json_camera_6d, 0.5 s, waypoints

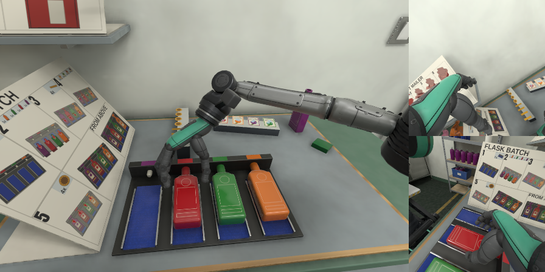R -41 96 426, 5 99 16, -99 7 -11, 69, tips 15 5 124, 21 89 126, 4 89 126, -12 89 121, -27 90 109. L -128 -285 280, -4 65 76, 9 76 -65, 96, tips 15 12 123, 21 -106 124, 4 -106 125, -13 -107 122, -28 -104 102. Base. Head -6 29. Camera 424, 1 -80 -60
{"right": {"position": [-0.041, 0.096, 0.426], "rotation": [0.121, 0.153, -0.981, -0.991, 0.073, -0.111], "gripper": 0.069, "thumb": [0.015, 0.005, 0.124], "index": [0.021, 0.089, 0.126], "middle": [0.004, 0.089, 0.126], "ring": [-0.012, 0.089, 0.121], "little": [-0.027, 0.090, 0.109]}, "left": {"position": [-0.128, -0.285, 0.280], "rotation": [0.995, -0.046, 0.087, 0.091, 0.758, -0.646], "gripper": 0.096, "thumb": [0.015, 0.012, 0.123], "index": [0.021, -0.106, 0.124], "middle": [0.004, -0.106, 0.125], "ring": [-0.013, -0.107, 0.122], "little": [-0.028, -0.104, 0.102]}, "base": [0.000, 0.000, 0.000], "head": [-0.101, 0.501]}

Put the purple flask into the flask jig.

{"right": {"position": [0.001, 0.046, 0.444], "rotation": [-0.076, 0.319, -0.945, -0.990, 0.087, 0.110], "gripper": 0.068, "thumb": [0.015, 0.005, 0.124], "index": [0.021, 0.088, 0.126], "middle": [0.004, 0.089, 0.126], "ring": [-0.012, 0.089, 0.121], "little": [-0.027, 0.091, 0.109]}, "left": {"position": [-0.128, -0.285, 0.280], "rotation": [0.995, -0.046, 0.087, 0.091, 0.758, -0.646], "gripper": 0.096, "thumb": [0.015, 0.012, 0.123], "index": [0.021, -0.106, 0.124], "middle": [0.004, -0.106, 0.125], "ring": [-0.013, -0.107, 0.122], "little": [-0.028, -0.104, 0.102]}, "base": [0.000, 0.000, 0.001], "head": [-0.101, 0.501]}
